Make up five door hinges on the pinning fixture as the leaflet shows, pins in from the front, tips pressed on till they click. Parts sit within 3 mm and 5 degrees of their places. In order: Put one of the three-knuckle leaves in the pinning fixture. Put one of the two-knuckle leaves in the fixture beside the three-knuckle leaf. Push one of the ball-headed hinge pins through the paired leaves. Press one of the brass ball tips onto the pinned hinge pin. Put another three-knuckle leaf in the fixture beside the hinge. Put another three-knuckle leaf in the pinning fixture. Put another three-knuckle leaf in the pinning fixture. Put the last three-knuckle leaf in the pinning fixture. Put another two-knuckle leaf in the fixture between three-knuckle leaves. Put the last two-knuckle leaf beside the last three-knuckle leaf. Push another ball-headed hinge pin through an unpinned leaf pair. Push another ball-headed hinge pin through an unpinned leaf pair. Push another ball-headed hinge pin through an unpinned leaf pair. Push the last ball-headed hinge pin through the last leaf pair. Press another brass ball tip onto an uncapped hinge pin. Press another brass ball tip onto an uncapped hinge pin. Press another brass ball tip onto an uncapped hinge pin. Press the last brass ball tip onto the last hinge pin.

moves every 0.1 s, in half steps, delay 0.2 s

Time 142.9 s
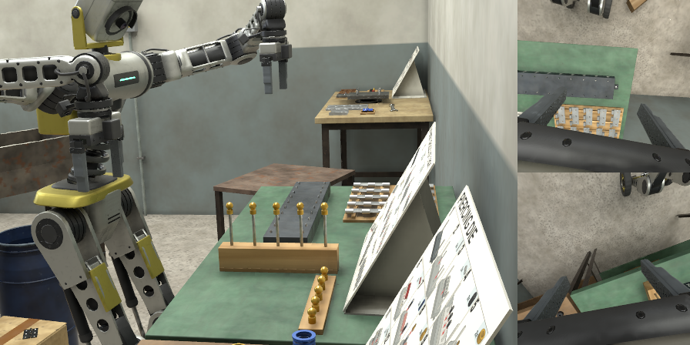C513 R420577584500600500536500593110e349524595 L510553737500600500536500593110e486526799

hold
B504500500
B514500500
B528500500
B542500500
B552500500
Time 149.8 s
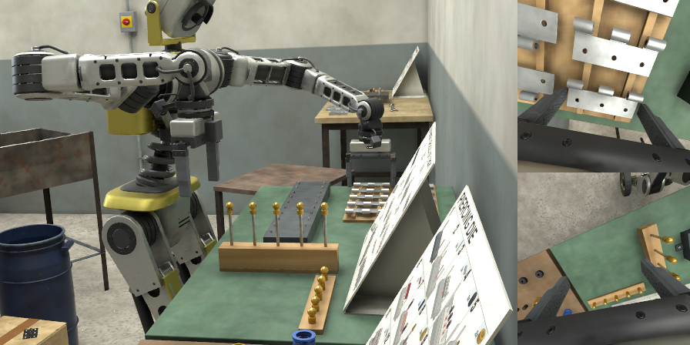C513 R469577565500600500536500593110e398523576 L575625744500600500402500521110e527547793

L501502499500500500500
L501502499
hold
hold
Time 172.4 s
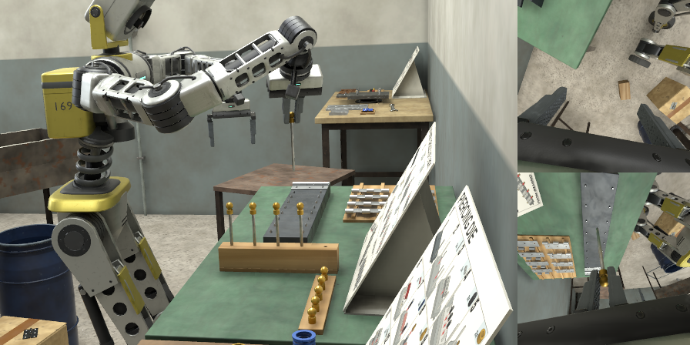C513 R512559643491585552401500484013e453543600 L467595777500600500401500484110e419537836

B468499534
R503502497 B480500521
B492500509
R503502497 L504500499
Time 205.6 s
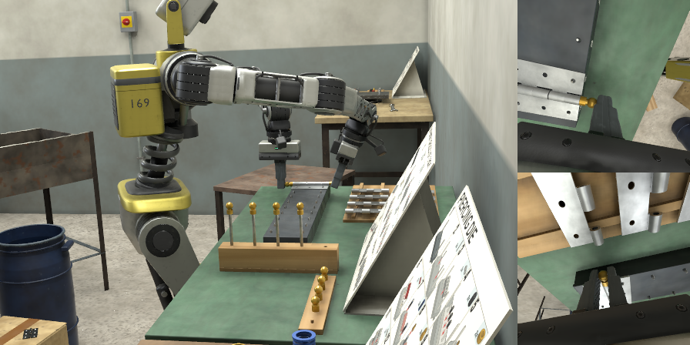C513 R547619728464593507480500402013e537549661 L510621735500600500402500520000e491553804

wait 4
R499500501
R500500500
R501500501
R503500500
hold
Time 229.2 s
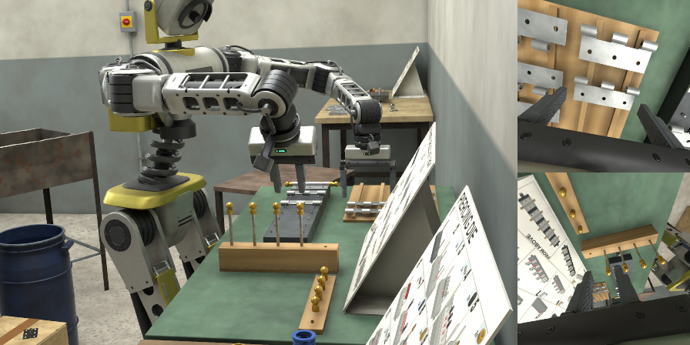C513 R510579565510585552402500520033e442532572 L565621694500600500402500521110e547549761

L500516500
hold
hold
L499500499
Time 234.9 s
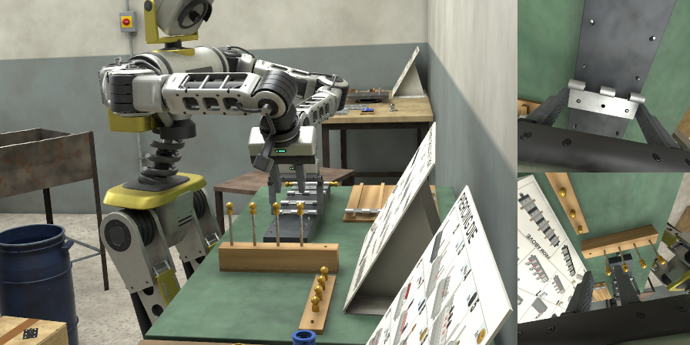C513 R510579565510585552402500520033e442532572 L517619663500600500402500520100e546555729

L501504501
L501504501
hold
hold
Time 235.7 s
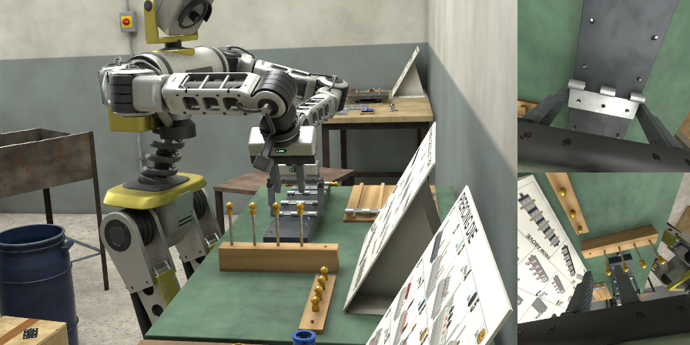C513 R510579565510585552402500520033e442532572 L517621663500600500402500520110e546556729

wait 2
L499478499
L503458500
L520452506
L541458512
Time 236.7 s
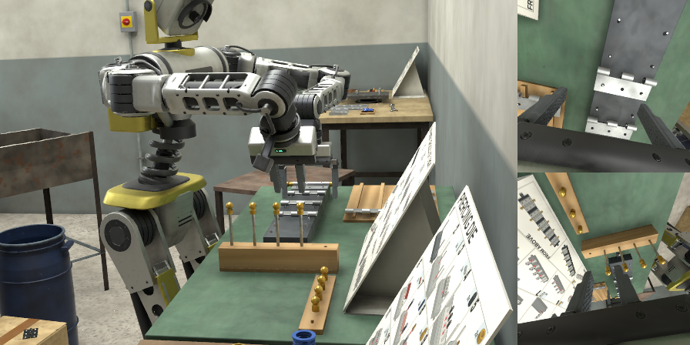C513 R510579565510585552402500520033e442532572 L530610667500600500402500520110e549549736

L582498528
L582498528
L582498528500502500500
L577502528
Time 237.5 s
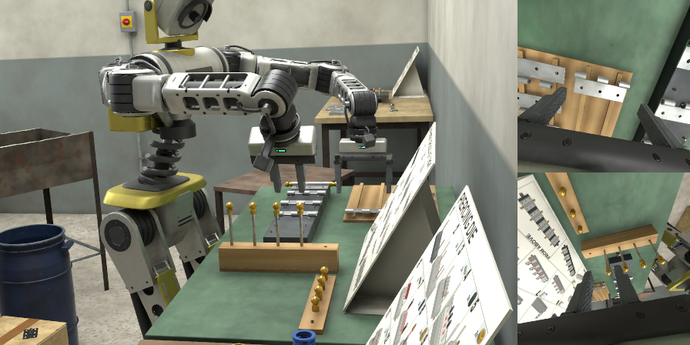C513 R510579565510585552402500520033e442532572 L561614677499600499402499521110e549549748

L499530499
L499524499
L500520500
L500516500
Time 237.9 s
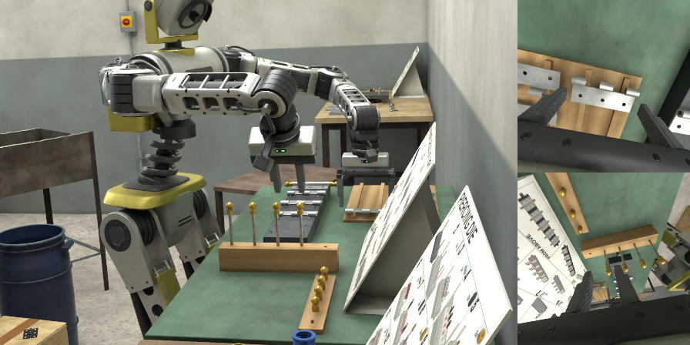C513 R510579565510585552402500520033e442532572 L561622677499600500402500521110e548552747

L500510500
hold
hold
hold
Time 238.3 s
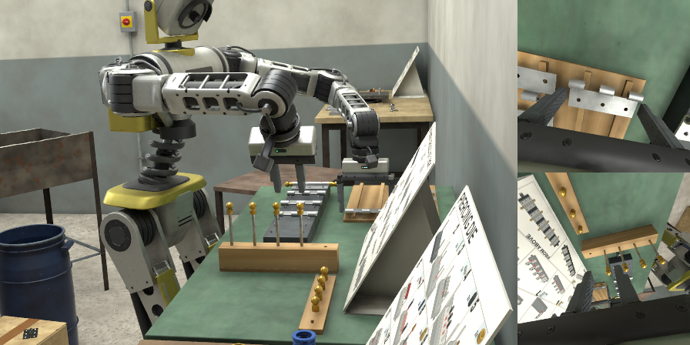C513 R510579565510585552402500520033e442532572 L561624677499600500402500521110e548553746

L500502500
L500506500500500500481
hold
hold
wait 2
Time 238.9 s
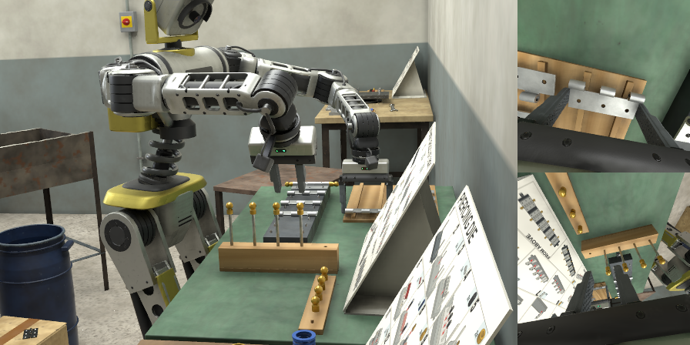C513 R510579565510585552402500520033e442532572 L561625677500600499402500521100e548553746

hold
L500480500
L499458501
L491442494
L479442485
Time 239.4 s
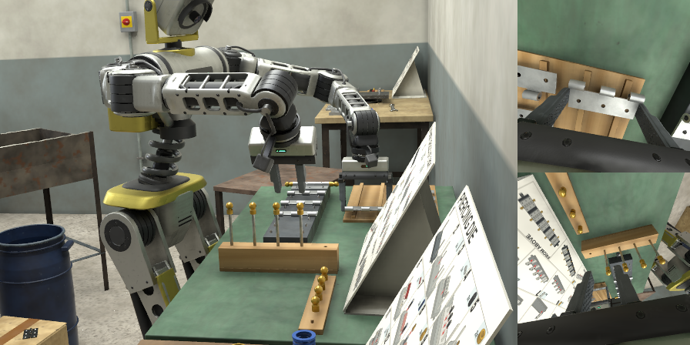C513 R510579565510585552402500520033e442532572 L561620677500600499402500521100e548551747

L460460466
L440484449
L430498442
L429500441
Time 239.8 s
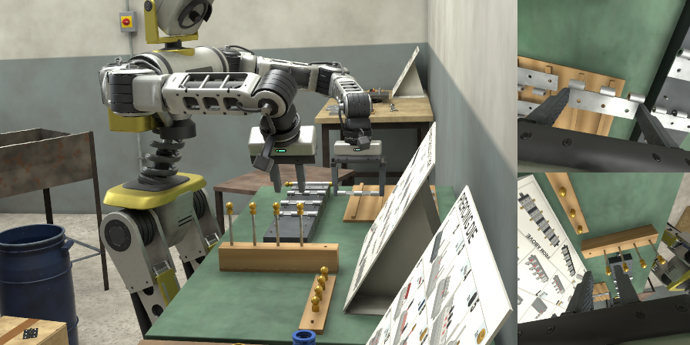C513 R510579565510585552402500520033e442532572 L552612670500600499402500521100e549549742

L429498444e494500438
L429496444
L430496442
L430498442
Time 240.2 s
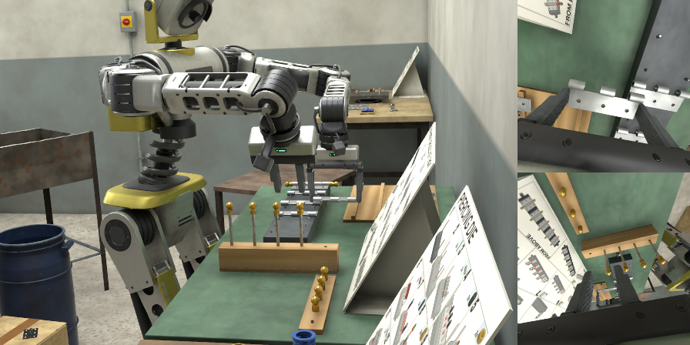C513 R510579565510585552402500520033e442532572 L537611658500600500402500521100e548549729

L429500444
L430502445
L439508451500498500500
L450514459
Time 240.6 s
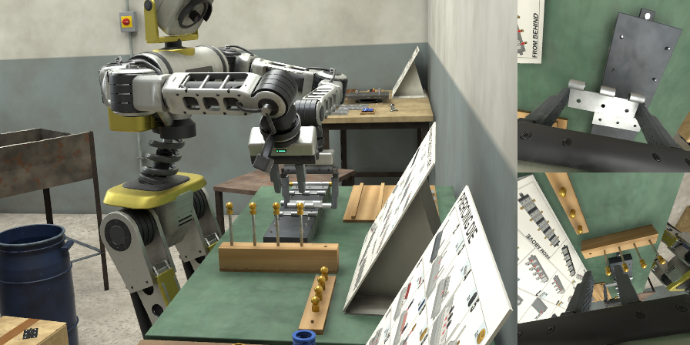C513 R510579565510585552402500520033e442532572 L519612644500600500402500520100e543551714

L467522473
L482526485
L490516493
hold
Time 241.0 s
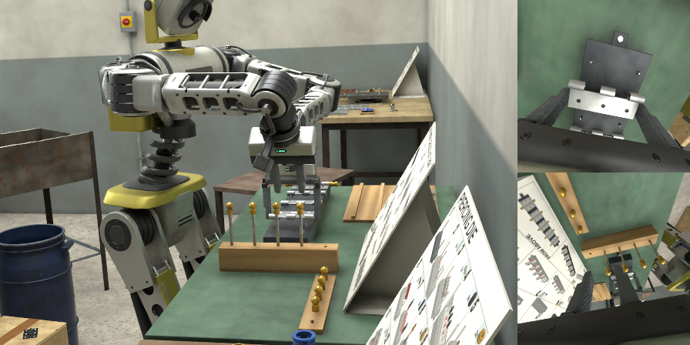C513 R510579565510585552402500520033e442532572 L513616639500600500402500520100e538554706

hold
L501500501
hold
hold
hold
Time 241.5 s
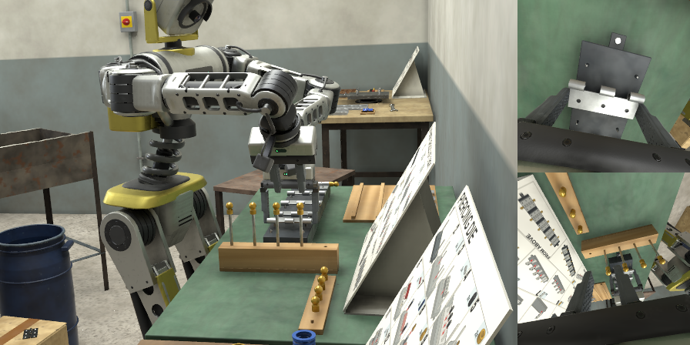C513 R510579565510585552402500520033e442532572 L513617639500600500402500520100e538554706

L497500500
L494502500
L494506500
L497506500
L500506500
L500506500
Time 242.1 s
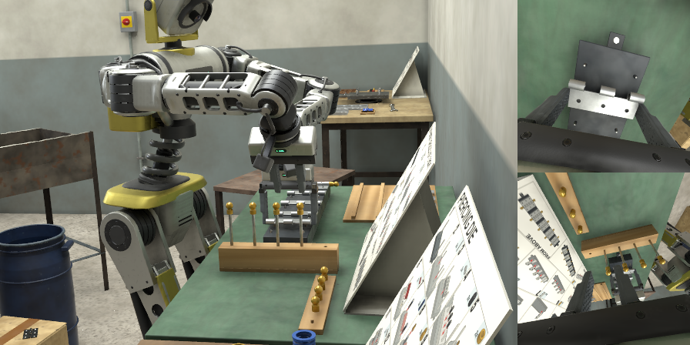C513 R510579565510585552402500520033e442532572 L512618639500600500402500520100e538555706

L500506500
L500506500
hold
L499502501
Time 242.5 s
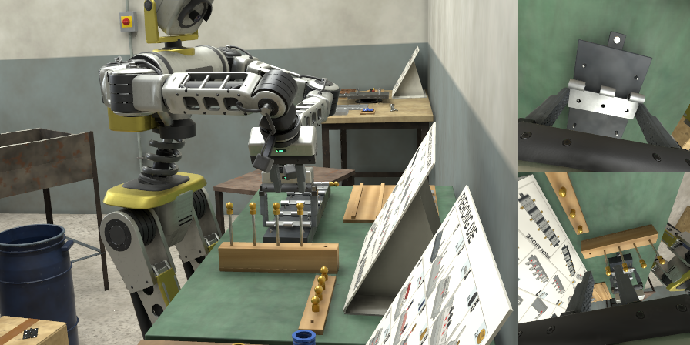C513 R510579565510585552402500520033e442532572 L512619639500600500402500520100e538556706

hold
hold
L497502500500500500514
hold
L500500500
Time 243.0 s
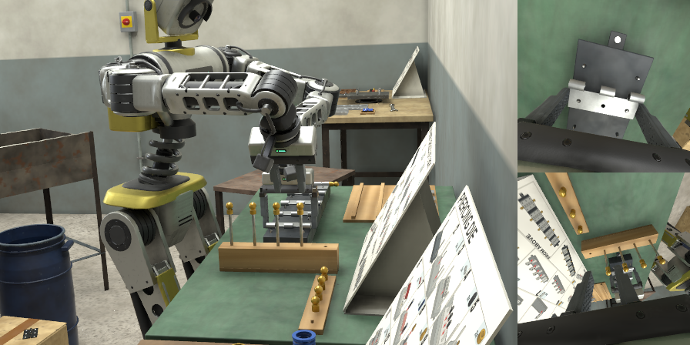C513 R510579565510585552402500520033e442532572 L512620639500600500402500520102e537556706

hold
hold
hold
L500478500
L503456503
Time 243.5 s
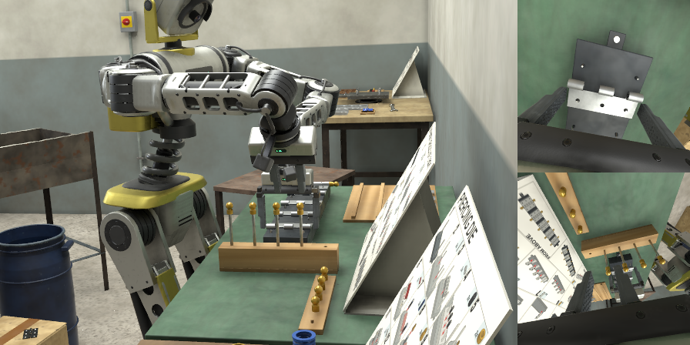C513 R510579565510585552402500520033e442532572 L512620639500600500402500520110e537556706

L521452518
L541462535
L561480552
L571496562
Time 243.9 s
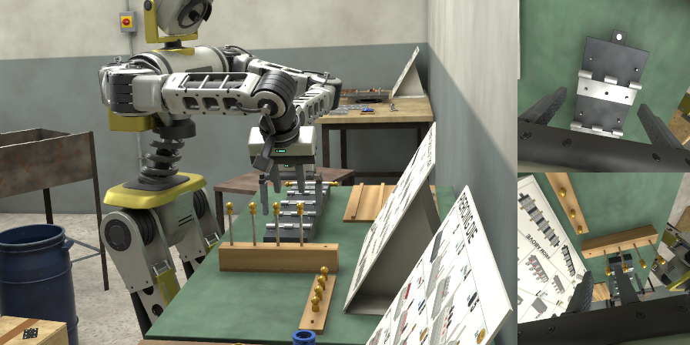C513 R510579565510585552402500520033e442532572 L516611643500600499402500520110e541551711

L573502563
L571502562
L573502563
L573500566
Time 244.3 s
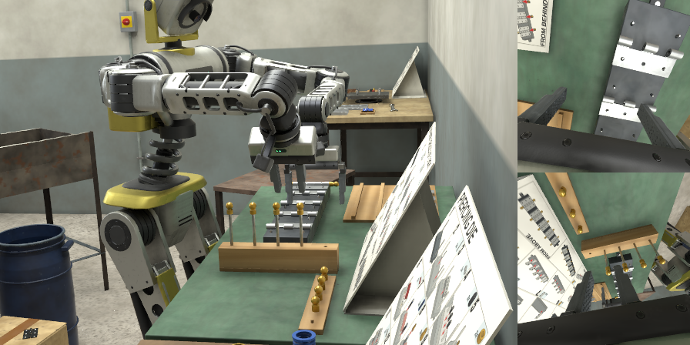C513 R510579565510585552402500520033e442532572 L534610658500600499402500520110e547549727

L571496567
L571494567
L574498567
L574502567501500499500
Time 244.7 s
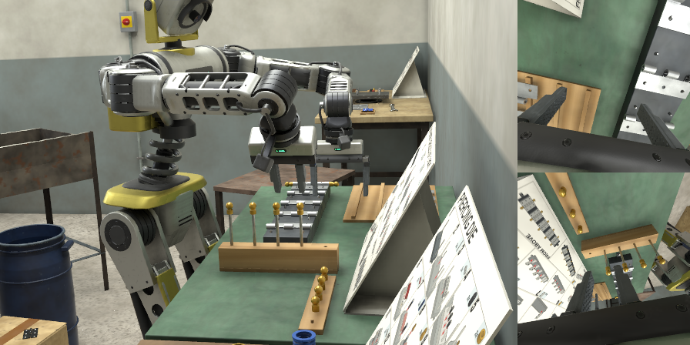C513 R510579565510585552402500520033e442532572 L548610671500600499402500520110e549547743

L571502567
L573500566
L574500565
L575502563
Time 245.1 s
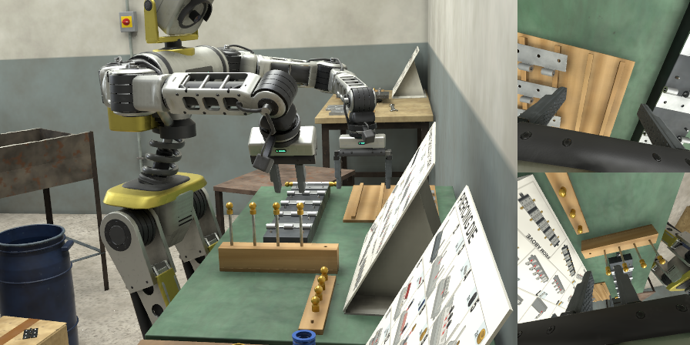C513 R510579565510585552402500520033e442532572 L564610686500600500402500520110e548546756

L575502563
L575500566
L573502566
L571502565
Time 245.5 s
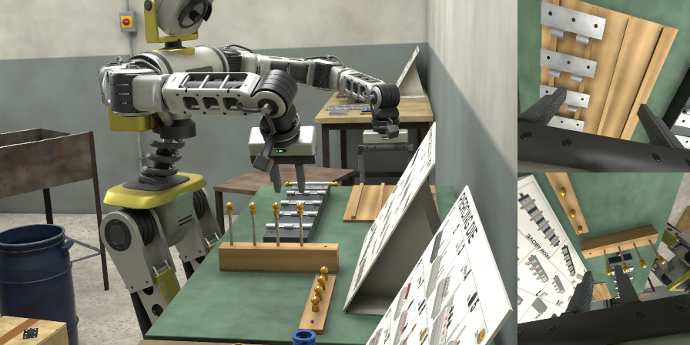C513 R510579565510585552402500520033e442532572 L583610702500600500402500520110e547545763

L570502563
L565504562501502499500
L548524548
L530544527
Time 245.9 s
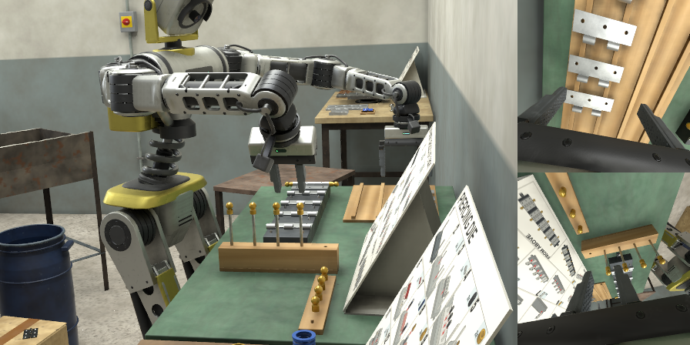C513 R510579565510585552402500520033e442532572 L597611714500600500402500521110e546545765

L513548510
L503540500
L500530500
L500522500
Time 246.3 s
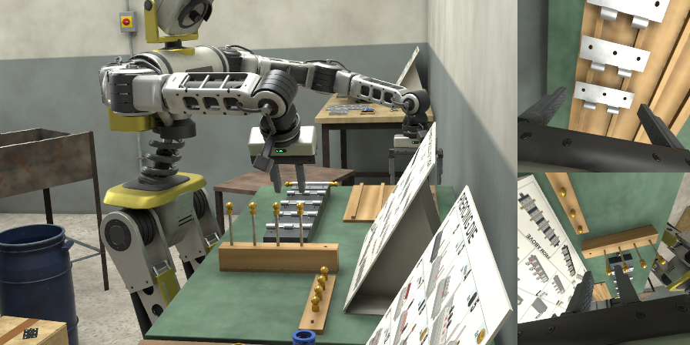C513 R510579565510585552402500520033e442532572 L600620718500600500402500521110e546549763

L499520499
L499516499
L500510500
hold
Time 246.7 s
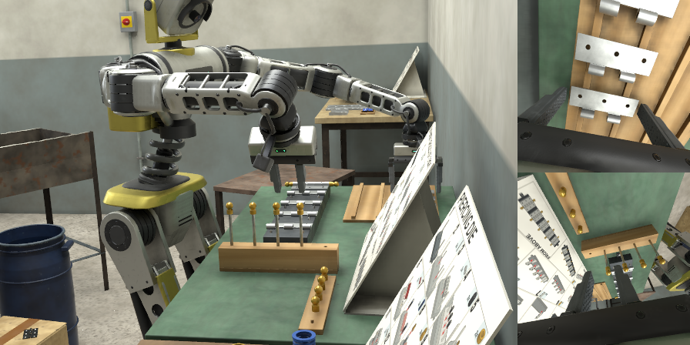C513 R510579565510585552402500520033e442532572 L600625718500600500402500521110e546551762

hold
hold
L500498500
L500496503500498500481
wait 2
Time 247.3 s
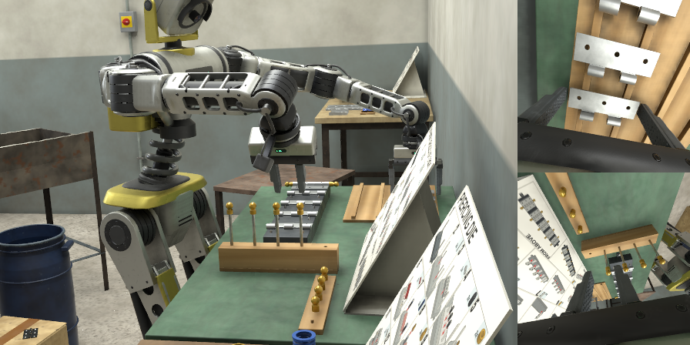C513 R510579565510585552402500520033e442532572 L600625718500600500402500520100e546551762

hold
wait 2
L501478499
L499456499
L491440497
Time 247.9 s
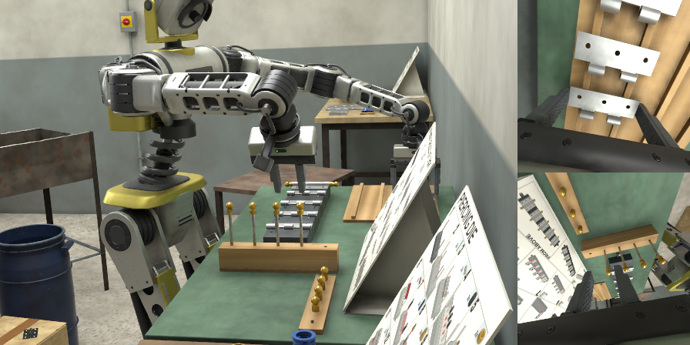C513 R510579565510585552402500520033e442532572 L601623718500600500402500520100e546550762

L479440496
L453460490e493476533
L429484486e489484537
L418496484
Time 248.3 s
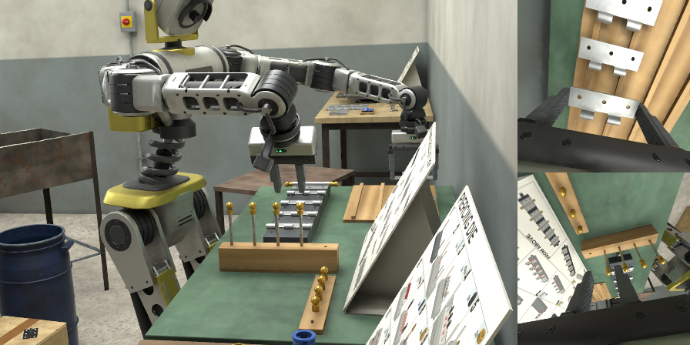C513 R510579565510585552402500520033e442532572 L597612717501600500402501520100e545545768

L415496481
L415498481
L416498479500500503500
L414502482
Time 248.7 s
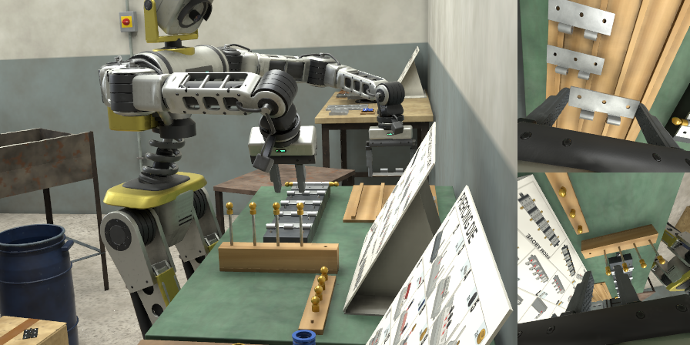C513 R510579565510585552402500520033e442532572 L579611713501600500402501520100e542544775

L412504484
L414502482
L416500482
L415498481
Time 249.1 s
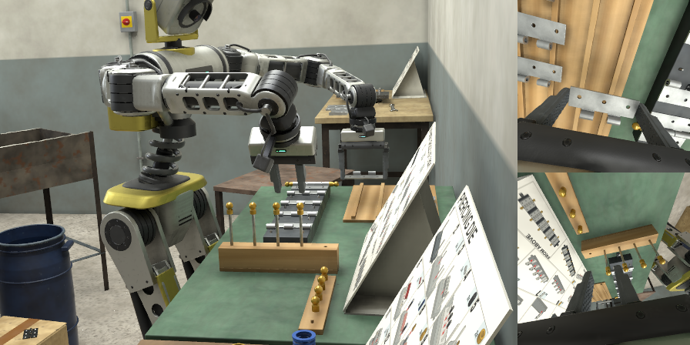C513 R510579565510585552402500520033e442532572 L560611709501600500402500520100e541544778

L414496479
L412496481e508502486
L416500482e511504480
L429506483499500501500
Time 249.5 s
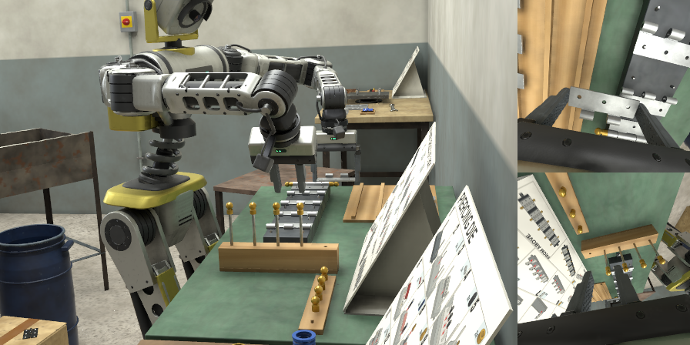C513 R510579565510585552402500520033e442532572 L541610705500600500402500520100e541546776

L443514486
L463522492
L482526496
L493516499
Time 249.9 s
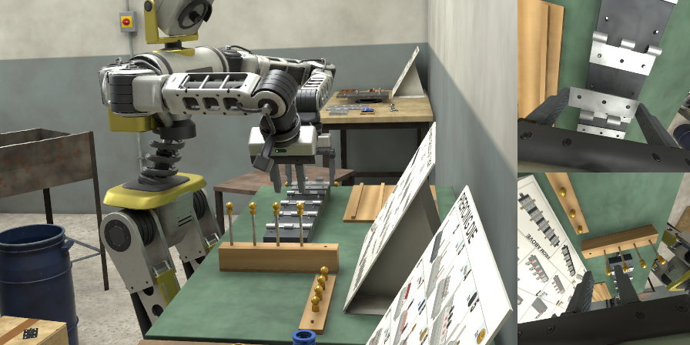C513 R510579565510585552402500520033e442532572 L526613702500600500402500520100e543549772

L497504500
hold
L500500500
hold
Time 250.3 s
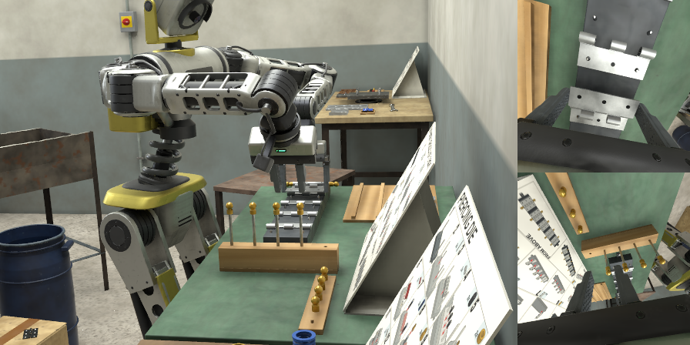C513 R510579565510585552402500520033e442532572 L525616702500600500402500520100e543550771

hold
L500504497
L499506496500498500500
L499504499
L500502500
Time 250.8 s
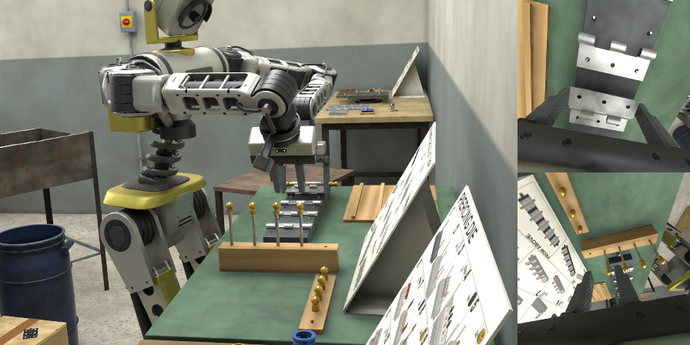C513 R510579565510585552402500520033e442532572 L525617701500600500402500519100e543551770

hold
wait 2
L500500500
L500502500
L499506501
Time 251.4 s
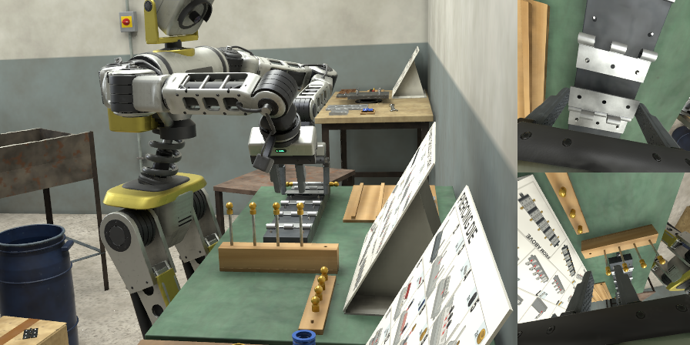C513 R510579565510585552402500520033e442532572 L525617701500600500402500519100e543551770

L499506501
L500506500
L500506500
L500506500
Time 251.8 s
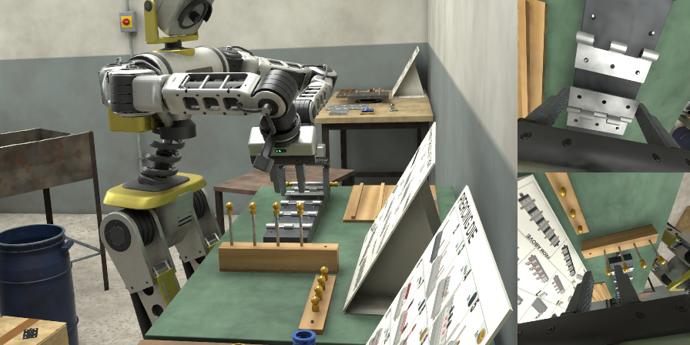C513 R510579565510585552402500520033e442532572 L525618701500600500402500519100e543551770

L500506500
L500506500
L500506500
L500506500
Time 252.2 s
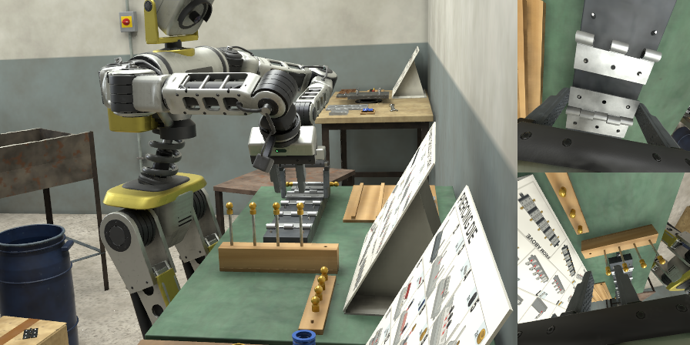C513 R510579565510585552402500520033e442532572 L525620701500600500402500519100e543552770

hold
hold
L500500500500500500500
hold
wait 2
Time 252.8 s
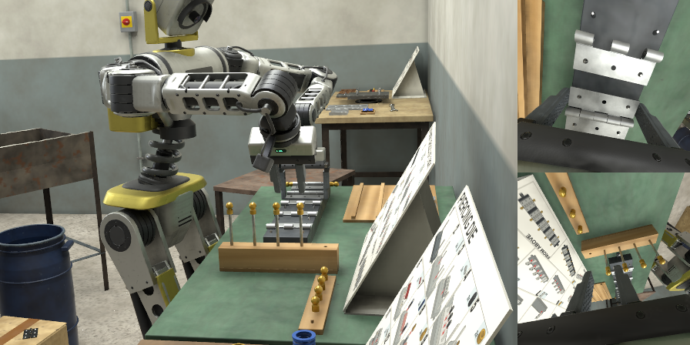C513 R510579565510585552402500520033e442532572 L525620701500600500402500519100e543552770

L500500500500500500514
hold
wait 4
L500480500
L503460500
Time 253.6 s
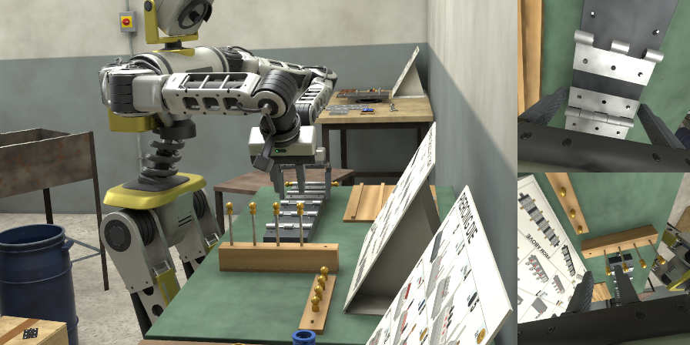C513 R510579565510585552402500520033e442532572 L525620701500600500402500519110e543552770

L524456501500500503500
L548466503
L574482502
L592494501
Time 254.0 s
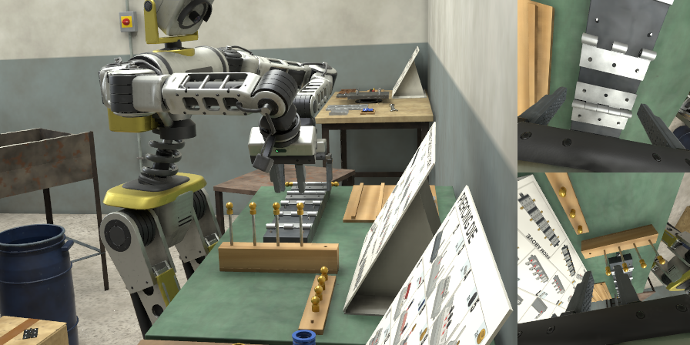C513 R510579565510585552402500520033e442532572 L528612702499600500402499519110e543548772

L596498499500502500500
L592498498
L592498498
L595498498
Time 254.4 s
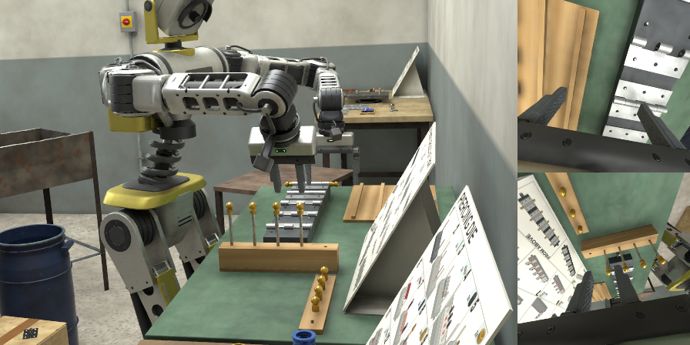C513 R510579565510585552402500520033e442532572 L548611702499600500402499520110e543546773

L596498499
L593500499e513492470
L593500499
L595500501
